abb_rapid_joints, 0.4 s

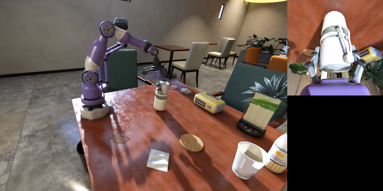R joints -34 18 100 21 46 30, 347 148 130, 33 -8 -94, 23 97 0, 64. Camera 400 -554 447, -20 87 -46, 97 25 6
MoveAbsJ [-33.9,17.8,100.2,21.2,46.3,29.6], vmax, fine, tool0;
g_MoveTo 64.3;

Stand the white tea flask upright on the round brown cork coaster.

MoveAbsJ [-19.3,21.2,90.7,17.1,50.3,18.5], vmax, fine, tool0;
g_MoveTo 51.8;
